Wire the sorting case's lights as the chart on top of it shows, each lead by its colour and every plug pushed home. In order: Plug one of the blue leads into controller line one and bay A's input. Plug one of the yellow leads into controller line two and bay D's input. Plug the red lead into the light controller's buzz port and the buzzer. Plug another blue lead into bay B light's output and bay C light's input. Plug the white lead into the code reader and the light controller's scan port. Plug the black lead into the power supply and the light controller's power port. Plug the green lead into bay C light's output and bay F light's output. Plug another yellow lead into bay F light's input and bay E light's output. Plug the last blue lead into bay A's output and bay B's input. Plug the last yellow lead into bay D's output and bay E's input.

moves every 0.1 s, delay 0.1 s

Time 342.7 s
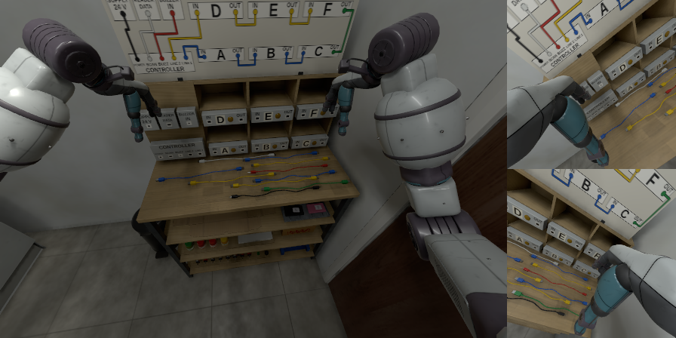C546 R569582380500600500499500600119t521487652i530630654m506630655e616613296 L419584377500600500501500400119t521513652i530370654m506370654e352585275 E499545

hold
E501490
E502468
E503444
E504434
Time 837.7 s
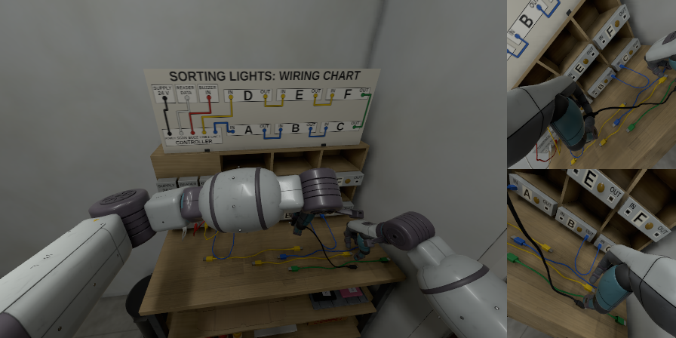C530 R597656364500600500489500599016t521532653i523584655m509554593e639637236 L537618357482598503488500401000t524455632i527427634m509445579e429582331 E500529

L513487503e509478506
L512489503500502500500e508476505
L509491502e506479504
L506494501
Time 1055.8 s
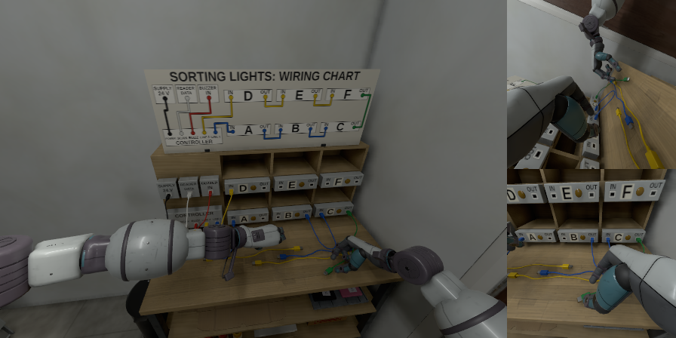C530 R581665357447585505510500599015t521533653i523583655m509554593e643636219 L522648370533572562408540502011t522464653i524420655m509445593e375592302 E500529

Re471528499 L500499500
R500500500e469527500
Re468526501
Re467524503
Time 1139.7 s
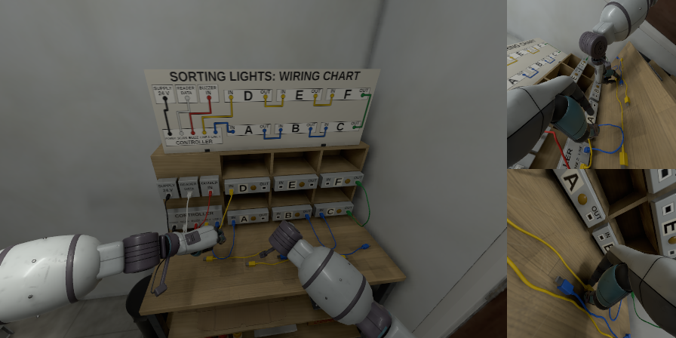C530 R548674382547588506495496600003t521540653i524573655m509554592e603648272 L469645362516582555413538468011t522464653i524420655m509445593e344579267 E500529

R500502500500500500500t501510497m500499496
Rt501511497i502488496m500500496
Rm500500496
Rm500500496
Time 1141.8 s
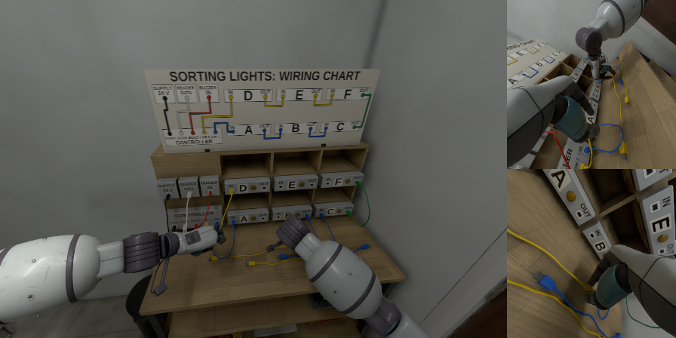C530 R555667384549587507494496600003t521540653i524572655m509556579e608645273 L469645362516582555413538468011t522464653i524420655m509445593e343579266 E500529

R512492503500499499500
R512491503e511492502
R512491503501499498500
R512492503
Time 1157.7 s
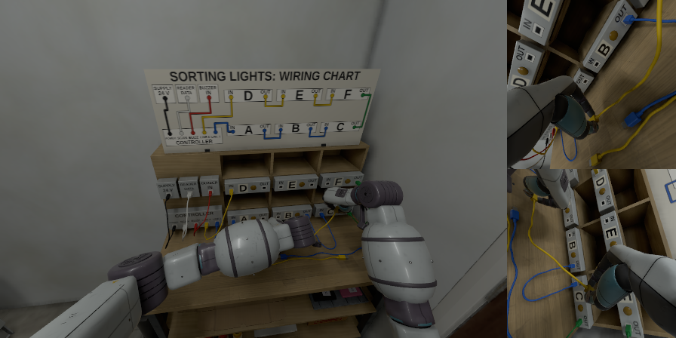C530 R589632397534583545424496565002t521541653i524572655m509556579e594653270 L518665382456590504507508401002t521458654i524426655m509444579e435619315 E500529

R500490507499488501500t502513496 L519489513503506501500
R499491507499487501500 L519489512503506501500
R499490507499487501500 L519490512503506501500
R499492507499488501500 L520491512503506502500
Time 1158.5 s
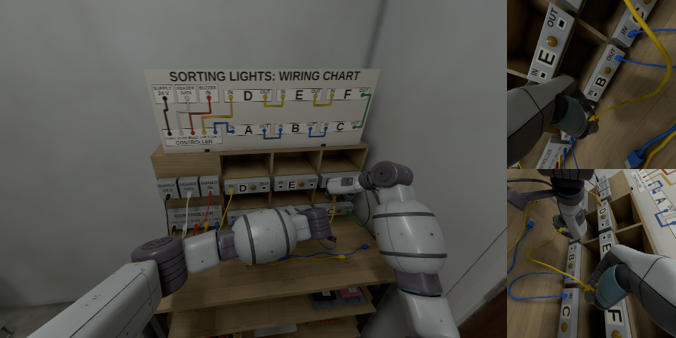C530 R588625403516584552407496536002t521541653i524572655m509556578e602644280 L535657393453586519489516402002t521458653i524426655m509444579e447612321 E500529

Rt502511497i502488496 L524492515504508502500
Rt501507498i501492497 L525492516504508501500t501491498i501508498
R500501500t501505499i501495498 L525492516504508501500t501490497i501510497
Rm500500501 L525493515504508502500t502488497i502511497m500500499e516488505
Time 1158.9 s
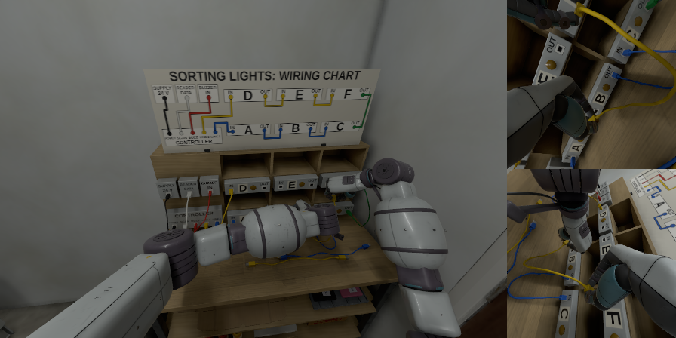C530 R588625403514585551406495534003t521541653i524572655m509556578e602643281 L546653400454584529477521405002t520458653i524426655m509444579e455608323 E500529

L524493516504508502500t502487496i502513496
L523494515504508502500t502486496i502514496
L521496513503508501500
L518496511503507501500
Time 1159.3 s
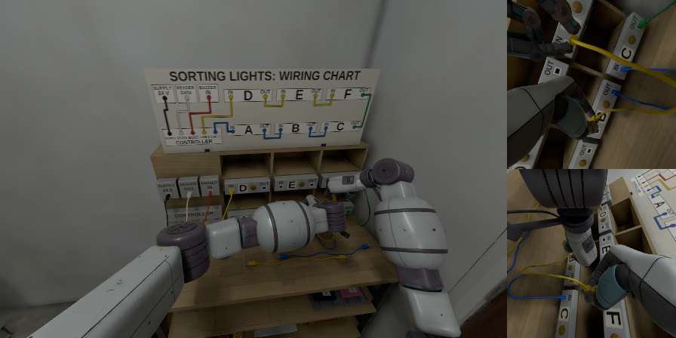C530 R588625403514585551406495534003t521540653i524572654m509556579e602643281 L556650406454580538466524409002t520458653i524427655m509444578e462603324 E500529

L515495510502505500500
L512496507502504500500t503487496i502512496
L506498505t502492498i501508498
L503499502501502500500t502494498i501506498
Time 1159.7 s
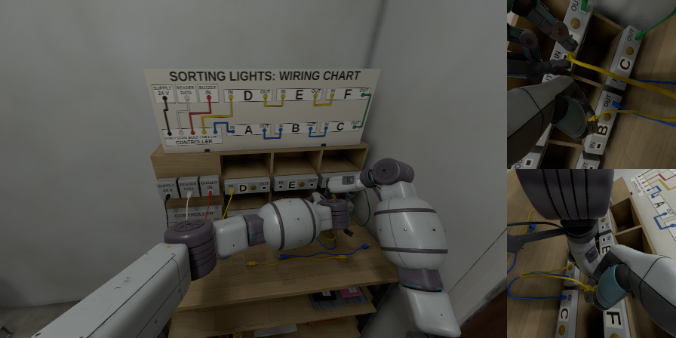C530 R588625403514585551406495534003t521540653i524572654m509556579e602643281 L561649410456579543461526412002t520458653i524427655m509444578e465602324 E500529

L501499501m500500501
hold
hold
hold
hold
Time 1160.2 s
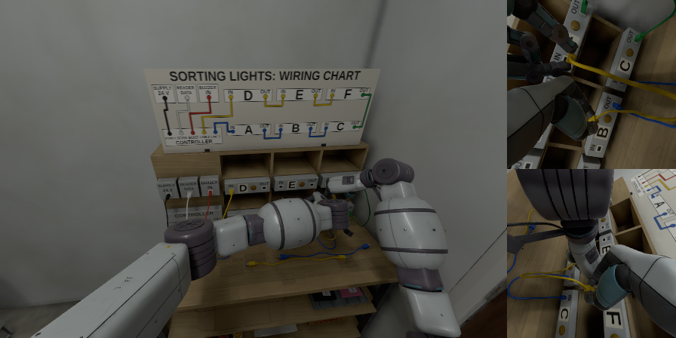C530 R588625403514585551406495534003t521540653i524572654m509556579e602643281 L561648410456579544460527412003t520458653i524427655m509444579e465602324 E500529

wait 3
R500500501500499500500
R500499503500497500500
R501498505499495500500
R502497507499493500500
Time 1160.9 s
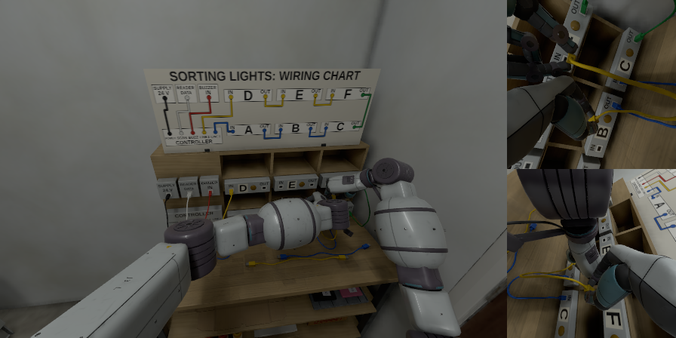C530 R588624404513585552405495532003t521540653i524572654m509556579e603642281 L561648410456579544460527412003t520458653i524427655m509444579e465602325 E500529

R502497509499492500500
R503498509498491500500t502507498
R503497509498491500500t502506499
R502497509499491500500t502507498
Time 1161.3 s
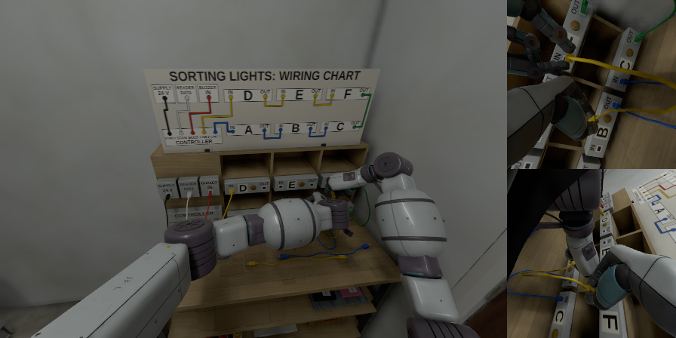C530 R588623407507586551402496521003t521540653i524572654m509556579e604637286 L561648410456579544460527412003t520458653i524427655m509444579e465602325 E500529

R501496510499491500500t502508498i501492498
R502496509498491500500t502509498i501491498
R502496509498491500500t502507498i501492498m500500499
R501497509498491500500t502509498i502491497
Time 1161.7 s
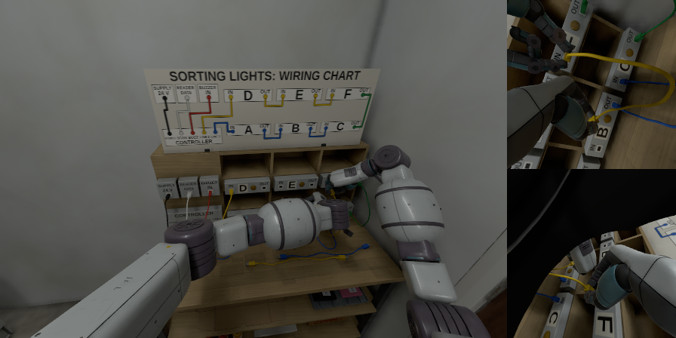C530 R589622411500587550400496506003t521541653i524572655m509556579e606629294 L561648410456579544460527412003t520458653i524427655m509444579e465602325 E500529

R501497509499491500500t502511497i502490496
R502496508499492501500t502512496i502488496
R502497506499494501500t502514496i502487496
R500498504499496500500t502509498i501492498
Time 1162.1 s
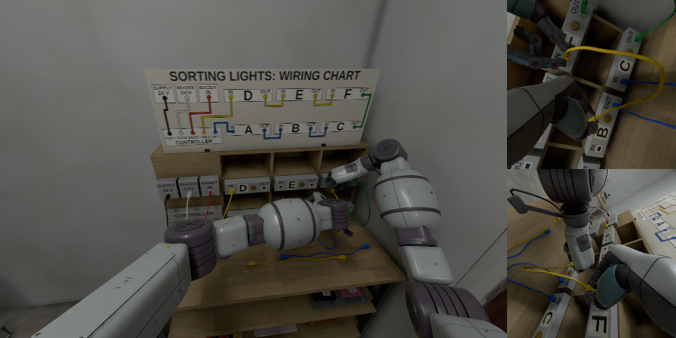C530 R589621414494588548400496495002t521541653i525572654m509556578e606624298 L561648410456579544460527412003t520458653i524427655m509444579e465602324 E500529

Rt501505499i500495498
hold
Rm500500501 L500500500
hold
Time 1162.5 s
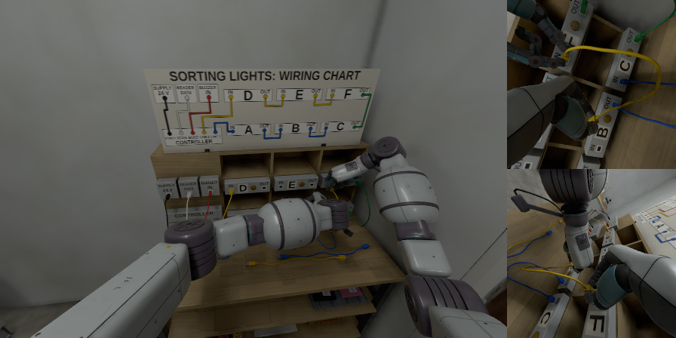C530 R589620415492588547401496491003t521541653i524573654m509556578e606621300 L561648410456579544460527412003t520458653i524427655m509444579e465602324 E500529

hold
R500500501
R500499501499500500500
R500499502498500500500
R501498503497501500500
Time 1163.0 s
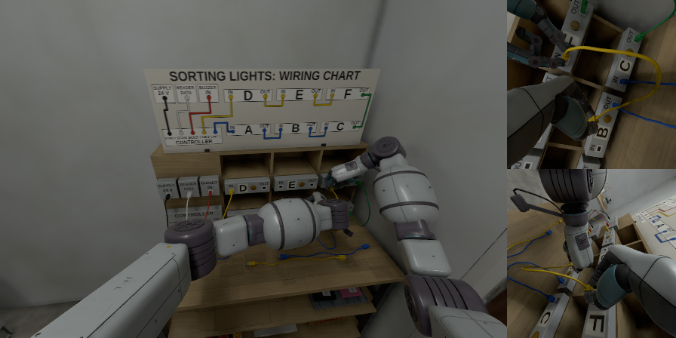C530 R589620416492588546401495491003t521541653i524573654m509556579e606620301 L561649410456579544460527412003t520458653i524427655m509444579e465602324 E500529

R501499503497501500500
R500499503497500500500
R500499502498500500500
R500498502498501500500
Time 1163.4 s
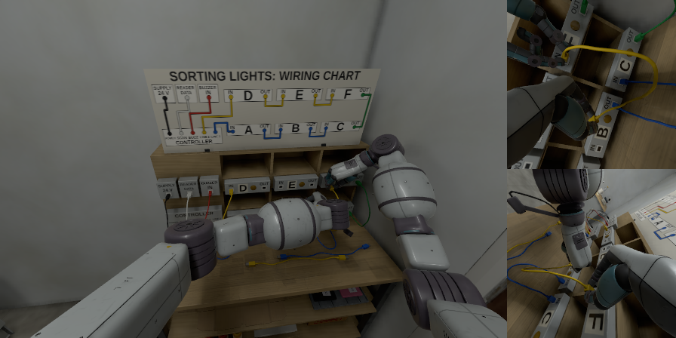C530 R590620417492590542400495492003t521541653i524573654m509556579e606618303 L561649410456579544460527412003t520458653i524427655m509444579e465602324 E500529

R500499502498501500500
R500499502498500500500
hold
hold
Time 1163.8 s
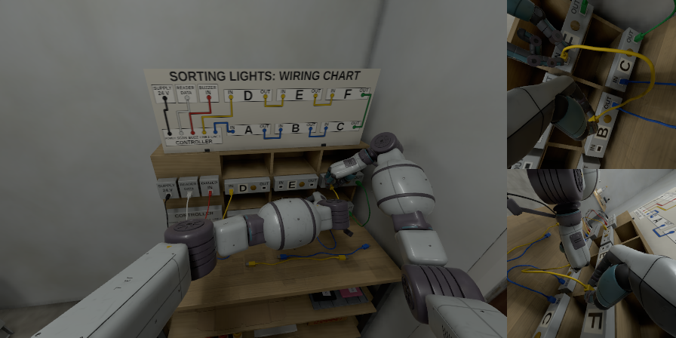C530 R590619418492591540400495493003t521541653i524573654m509556579e606616304 L561648410456579544460527412003t520458653i524427655m509444579e465602325 E500529

hold
R499499500501501500500
hold
R499500500501501500500
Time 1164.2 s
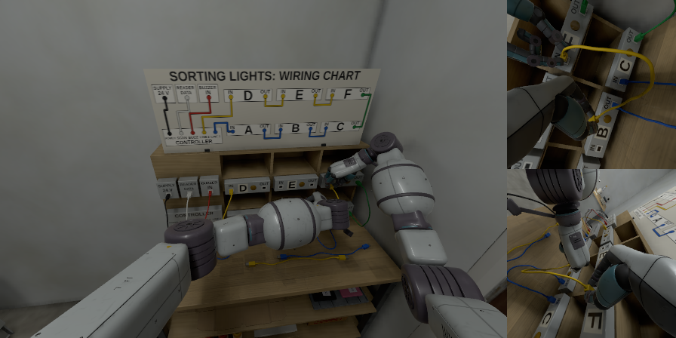C530 R589619418493591540400495493003t521541653i524573654m509556579e606617304 L561649410456579544460527412003t520458653i524427655m509444579e465602324 E500529

R499501501501502500500
R499501501
R500500502
R500499502
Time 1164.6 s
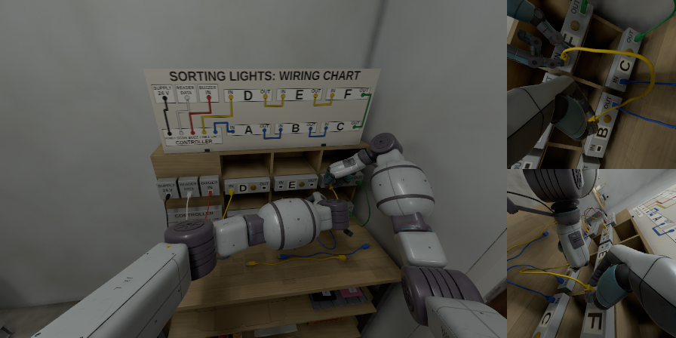C530 R589619418493591541400495495003t521541653i524573654m509556579e605617304 L561649410456579544460527412003t520458653i524427655m509444579e465602324 E500529

R500499502
R500500501
R500500501
hold
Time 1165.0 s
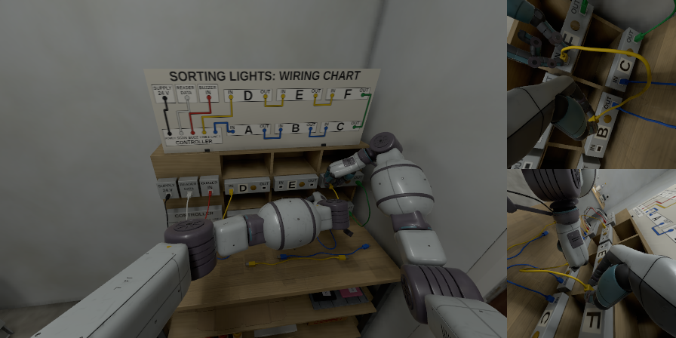C530 R589619419493591541400495495003t522541653i524573654m509556579e605617304 L561648410456579544460527412003t520458653i524427655m509444579e465602325 E500529

R500500501
hold
hold
hold
R500501501
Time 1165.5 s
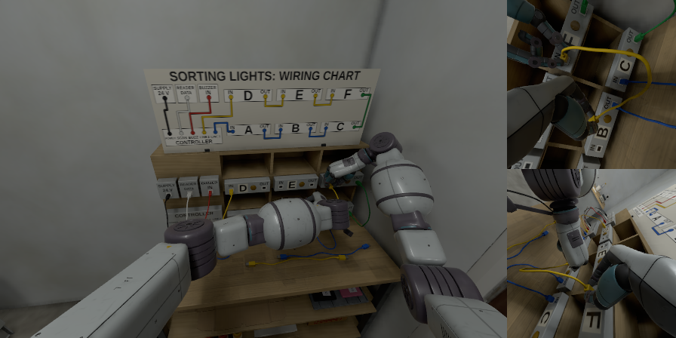C530 R589619419493591541400495495003t522541653i524573654m509556579e605617304 L561648410456579544460527412003t520458653i524427655m509444579e465602325 E500529

Rt500506499
R499501501
R499501502t499507498i501493498
Rt500509497i502492498
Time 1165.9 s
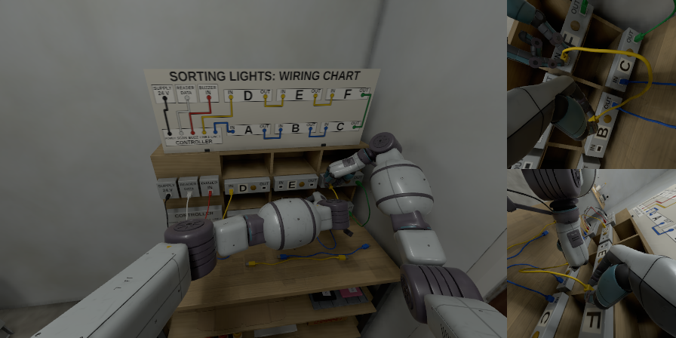C530 R589619419493591541400495495003t522541653i524572654m509556579e605617304 L561648410456579544460527412003t520458653i524427655m509444579e465602325 E500529

R500501503t500510497i502490498
Rt500511497i502489497m500500499
R499500502t500512496i501487496
Rt500513496
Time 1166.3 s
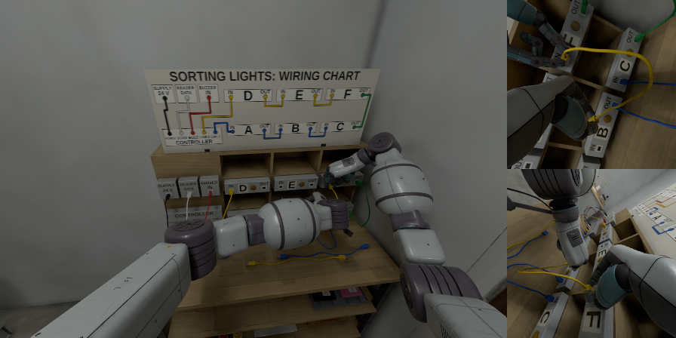C530 R589619420493591541400495495002t522541653i525572655m509556579e605616305 L561648410456579544460527412003t520458653i524427655m509444579e465602325 E500529

hold
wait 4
R500500502
hold
R500501503
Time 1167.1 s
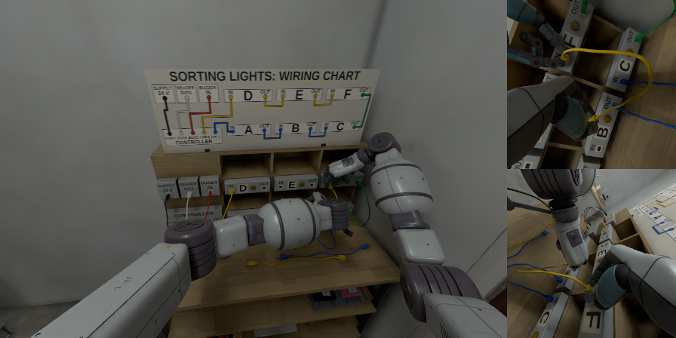C530 R589619420493591541400495495002t521541653i524572655m509556578e605616305 L561648410456579544460527412003t520458653i524427655m509444579e465602325 E500529

R500501503
R500500503
R500500504
hold
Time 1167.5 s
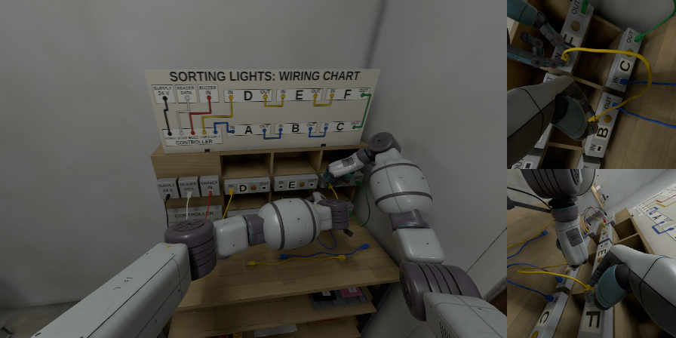C530 R589619420493591541400495495002t521541653i524572655m509556578e605616305 L561648410456579544460527412003t520458653i524427655m509444579e465602325 E500529

R500501503
hold
hold
R500501503t501521493i504480492m500499501
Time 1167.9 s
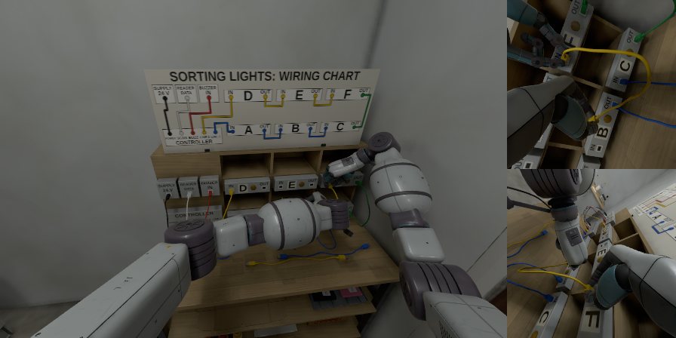C530 R589619420493591541400495495002t521541653i524572655m509556578e605616306 L561648410456579544460527412003t520458653i524427655m509444579e465602325 E500529

R500501504t502529489i505472488
R500501505t502530488i505472487
R500502505t502530488i504471487
R500502505m500501499
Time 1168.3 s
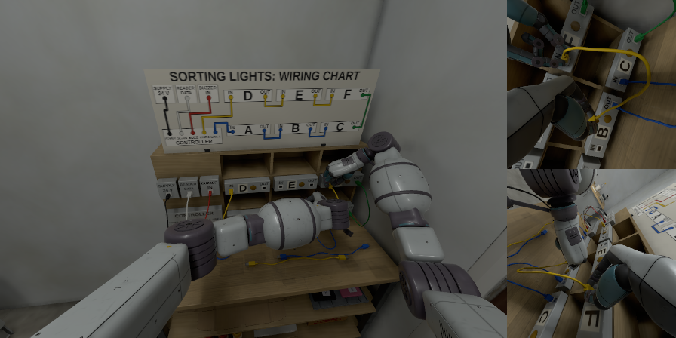C530 R589619421493591541400495495001t522542653i525571655m509555579e605615306 L561648410456579544460527412002t520458653i524427655m509444579e465602325 E500529

R500502506
hold
R500502506
hold
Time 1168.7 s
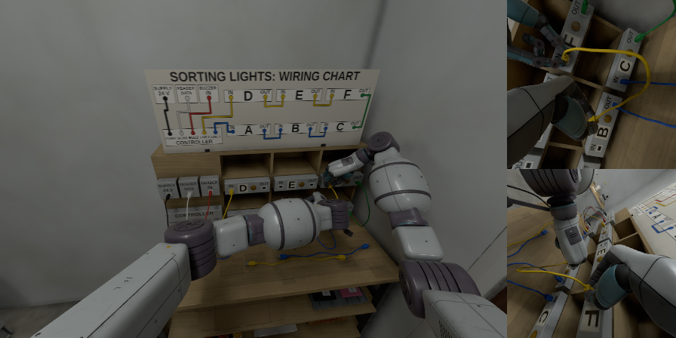C530 R589619422493591541400495495001t522542653i525571655m509556578e604615306 L561648410456579544460527412002t520458653i524427655m509444579e465602325 E500529

hold
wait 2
R500502504
R500502505
R500502506
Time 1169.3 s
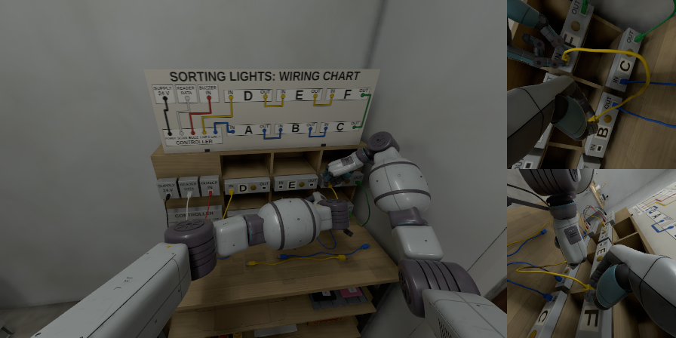C530 R589619422493591541400495495001t521542652i525571655m509556578e604615307 L561648410456579544460527412002t520458653i524427655m509444579e465602325 E500529

R500502507
R500502508
R501503509
Rt503530489
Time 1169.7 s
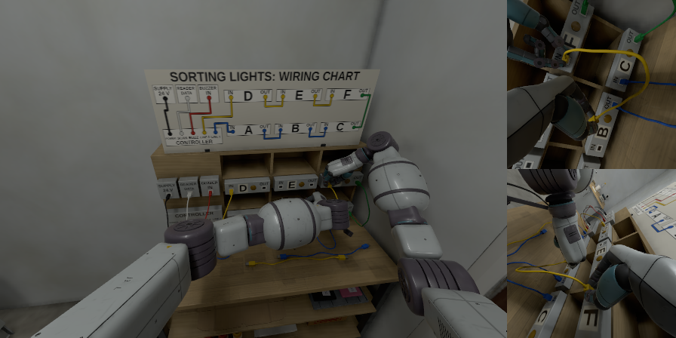C530 R589619423493591541400495495001t522542652i525571655m509556578e604614308 L561648410456579544460527412002t520458653i524427655m509444579e465602325 E500529

R501503509
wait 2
R500503509
R500503510
hold
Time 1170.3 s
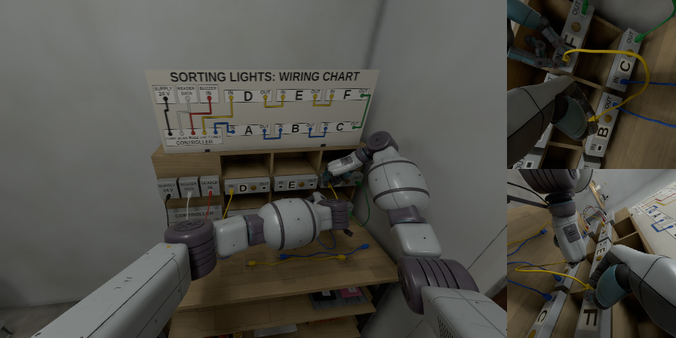C530 R589619423493591541400495495001t523542653i525571655m509556578e604613308 L561648411456579544460527412002t520458653i524427655m509444579e465602326 E500529

hold
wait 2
R500503508
R500503506
R500503505
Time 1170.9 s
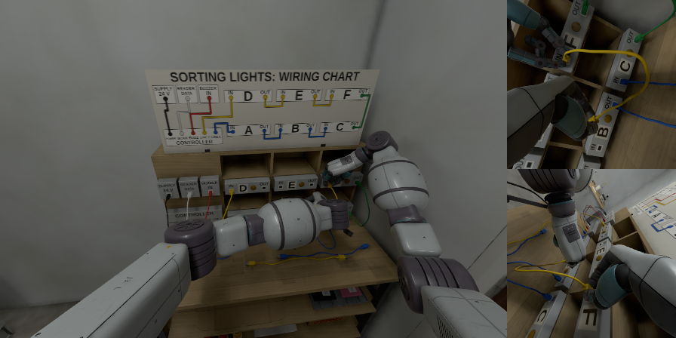C530 R589619423493591541400495495001t524542653i525571655m509556578e604613308 L561648411456579544460527412002t520458653i524427655m509444579e465602326 E500529

R500502503
R500502502
R500502502
R500502501
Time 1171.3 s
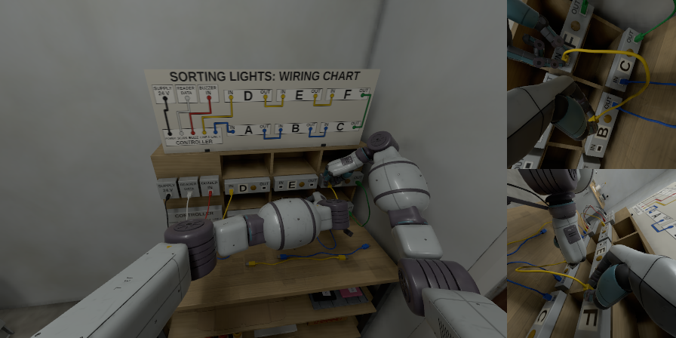C530 R589619422493591541400495495001t523542653i525571655m509556578e604614307 L561648410456579544460527412002t520458653i524427655m509444579e465602325 E500529

hold
hold
R500501501
R500501500
R500501499
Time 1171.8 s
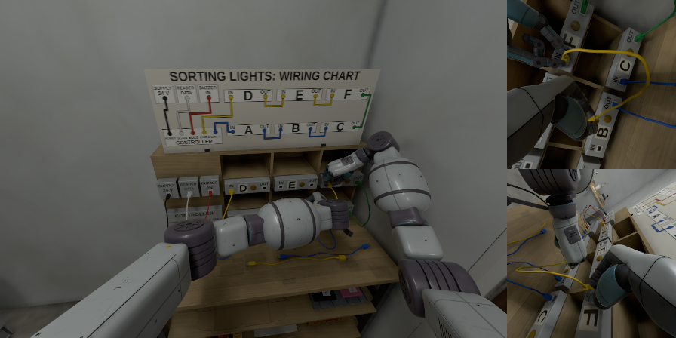C530 R589619422493591541400495495001t522542653i524571655m509556578e604615306 L561648410456579544460527412002t520458653i524427655m509444579e465602325 E500529

R500501499
R500501499t503524491i504476490
hold
Rt504527490i505473488
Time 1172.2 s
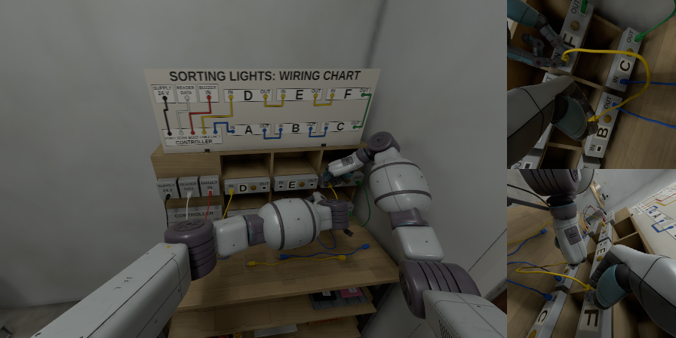C530 R589619421493591542400495495001t522542653i524572655m509556578e605615306 L561649410456579544460527412002t520458653i524427655m509444579e465602324 E500529

Rt505530488i506470486
Rt503523492i504477491
Rt501508498i501492498
Rt500499500i500501500
hold
Rt500499500
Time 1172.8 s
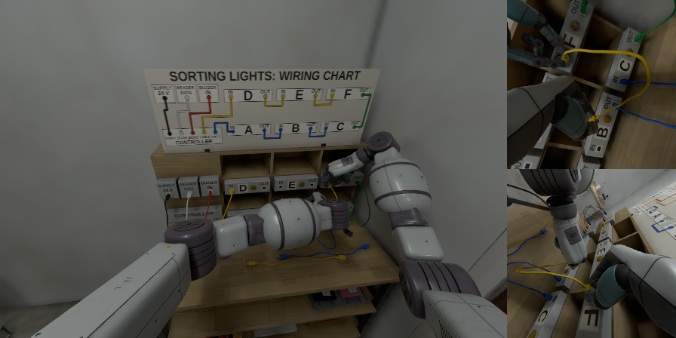C530 R589619421493591542400495495004t521540653i524573655m509556578e605615306 L561649410456579544460527412002t520458653i524427655m509444579e465602325 E500529

Ri500500499
Rt501498500i500502500
Rt501493500i499508500m500498503
Rt501491500i499509500m500499505
Rt500495500i499506500m499499510
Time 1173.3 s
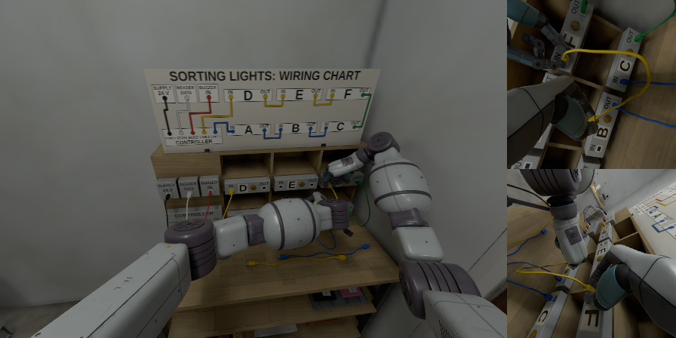C530 R589620421493591541400495495011t522536653i523579655m509555580e605615306 L561648410456579544460527412002t520458653i524427655m509444579e465602324 E500529

Rt499500500m499499509
Rm500498505
Rm500500504
hold
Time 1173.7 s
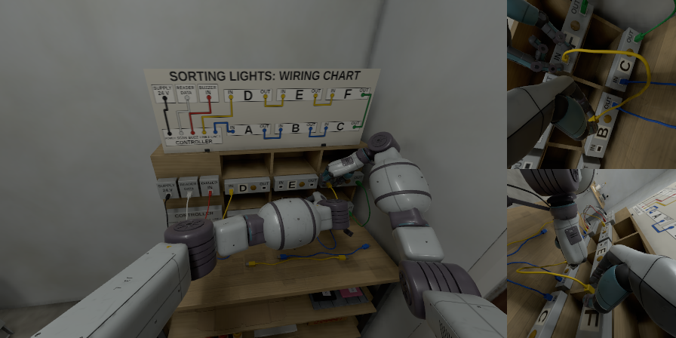C530 R589620421493591541400495495014t521533653i523583655m509553589e605615306 L561648410456579544460527412002t520458653i524427655m509444579e465602325 E500529

hold
Rm500501502 L500499500499500500500
R500499500 L500498499499501500500
R500497500 L500496498498502500500
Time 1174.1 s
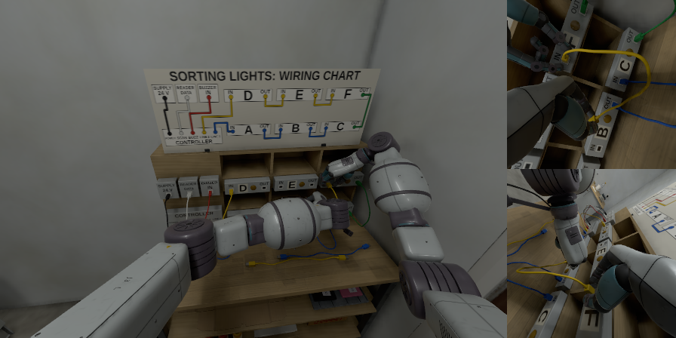C530 R589619421493591541400495495014t521534653i523583655m509554593e605615306 L561648410457579543459526412002t520458653i524427655m509444579e465602325 E500529

R500496499500501500500 L501495496497503501500
R500495498500502500500 L502492494496504501500e495492504
R500494498500502500500 L502490492494504501500
R500492498500502500500 L501487491493505501500t502493499i501507498
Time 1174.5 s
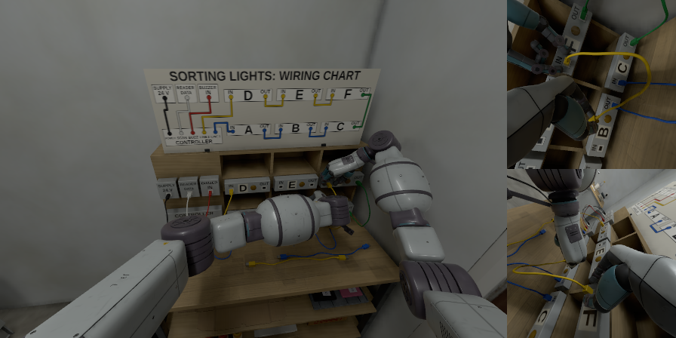C530 R589617421494591542400495497014t521534653i523583655m509555593e605615305 L562645408458581541455520413002t520458653i524427655m509444579e463599326 E500529

R499491499500502500500 L502485489492507501500t502492498i501509497
R499491499500503500500 L503484488491508501500t502493499i501507498
R500491498500504500500 L503483488491508501500t502491498i501508497
R502493497500507500500 L503485492493508501500t502490497i502510497m500500499
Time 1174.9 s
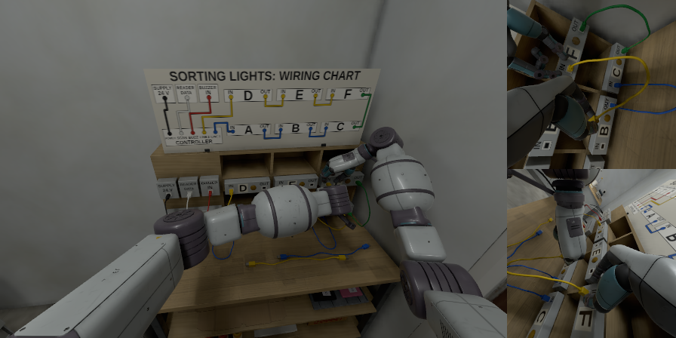C530 R589613420496591542400495502014t521534653i523583655m509555593e605615305 L563639402460585536445509417003t520459653i524427655m509444579e459596328 E500529

R504496497500510501500e498509494 L503487496495509500500t502488497i502511497
R505498497500512501500 L504490499497509500500t502490497i502509497
R505499497500513501500 L503491501499508499500t502492498i501508497
R505500496500513500500 L502493501499508499500t501493499i500507498
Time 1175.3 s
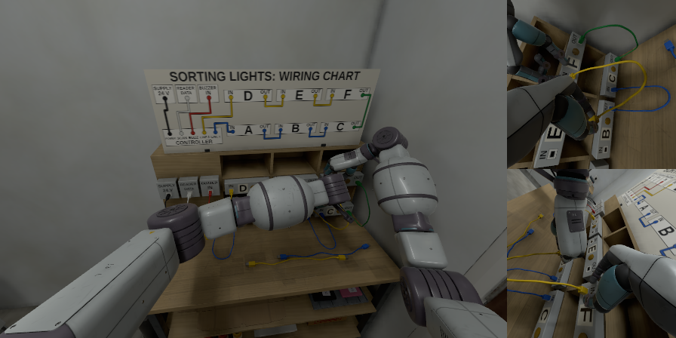C530 R591612419502591542402494518014t521534653i523583655m509555593e605620302 L565634402465586537435506425002t520458653i525427655m509444578e456593329 E500529

R505500496500514500500 L502492502499509499500t501494498i500506498
R506499497501514501500 L502491502499509499500m500500501e490492503
R506500497501514501500 L502492502499509499500
R505501497500514500500 L502492502499509499500t502492498i501507498
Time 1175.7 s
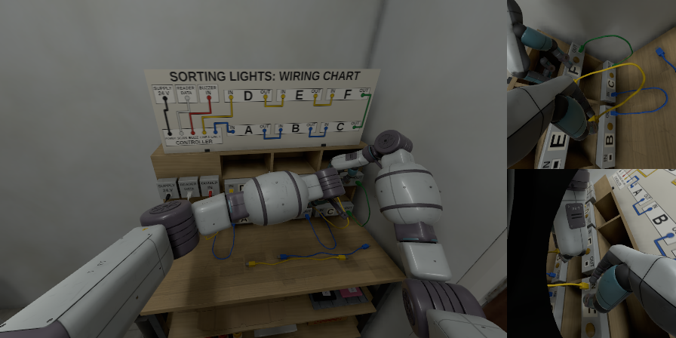C530 R594612417510591541408493538014t521534653i523583655m509555593e605625298 L566631402470587540425505434003t520459653i524427654m509444579e452591330 E500529

R505500497500514500500 L503492502499509499500t502493499i501506499
R505500497500513501500 L503492503499509499500
R505500497501513501500 L502493503499509499500
R505500497501514500500 L502492502499508499500i501507498
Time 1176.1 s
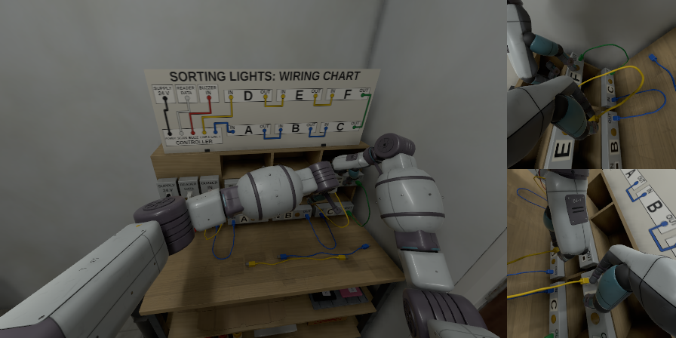C530 R596612416517591538417492556014t521534653i523583655m509555593e605629295 L567628404477587543417505444003t521459654i524427655m509444579e449589331 E500529

R506501497500514500500e494510495 L502492502499508499500
R506500497500514500500 L502492502499508499500
R505502496500514501500 L501493503499508499500
R505503497500514501500 L502494504499507500500
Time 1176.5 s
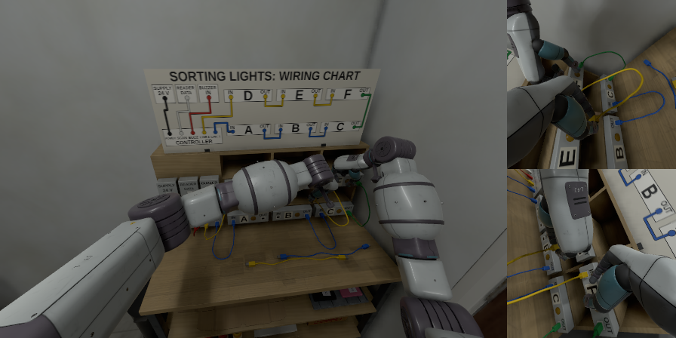C530 R599612415523591534429491570014t521534653i523583655m509555593e603631293 L568625404482588544412505453003t521459654i524427655m509444579e448587331 E500529

R505503497500514500500 L502495505499506500500
R506504497500514500500 L502497505499506499500
R506504497500514500500 L501498506499505499500
R506504497500514500500 L501498506499505499500
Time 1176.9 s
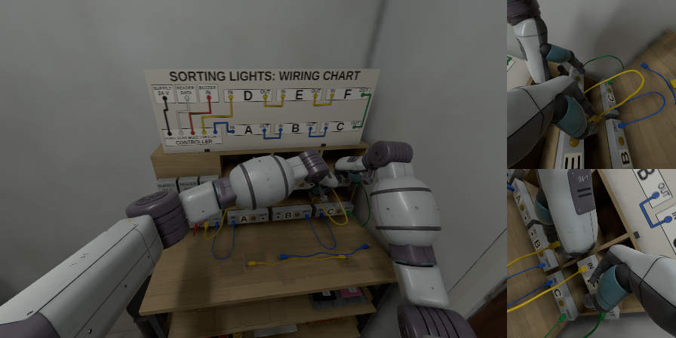C530 R602614413529591528447491584014t521534653i523583655m509555593e601635291 L569623407487589544408505462003t521459654i524427655m509444579e447585332 E500529

R505503497501514500500 L501497506499505500500
R505504497501513500500 L501497506499505500500
R505505498500513500500 L501497506499505499500
R505505498500514500500 L501498506499505499500e500494501
